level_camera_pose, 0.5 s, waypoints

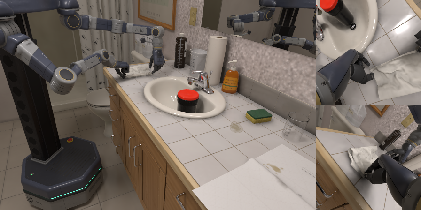R -199 508 1272, 18 96 22, 61 -28 75, 0, tips 13 43 124, 16 54 126, 6 45 63, -10 43 56, -22 42 51. L -24 479 1335, -32 85 42, -42 -52 75, 14, tips 15 -26 124, 15 -67 125, 7 -43 74, -10 -40 66, -22 -39 59. Camera 1324, 2 49 87, 100 -3 0
R450627568518596522561472575000t500500500i500500500m500500500r500500500l500500500 L494620584468585542458448575014t500500500i500500500m500500500r500500500l500500500

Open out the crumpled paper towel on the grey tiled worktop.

R450628568517596521561472575000t504511496i503485495l501499500 L487607595484596522454473584014
